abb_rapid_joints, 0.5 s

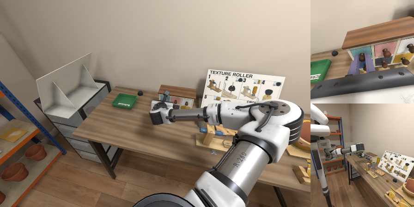R joints 48 107 -111 126 16 -70 -68, 826 53 138, 94 -5 -35, -5 -100 0, 17. Torso joints 643. Base. Camera 253 14 603, 75 12 -65, 16 -99 0
MoveAbsJ [48.3,106.8,-110.7,126.1,15.8,-69.9,-68.3], vmax, fine, tool0;
g_MoveTo 17.3;
Set_torso [642.8];
Set_base [0.0,0.0,0.0];

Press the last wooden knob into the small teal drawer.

MoveAbsJ [48.6,106.7,-110.7,127.1,15.1,-70.8,-68.0], vmax, fine, tool0;
g_MoveTo 0.0;
Set_base [0.2,0.1,0.0];
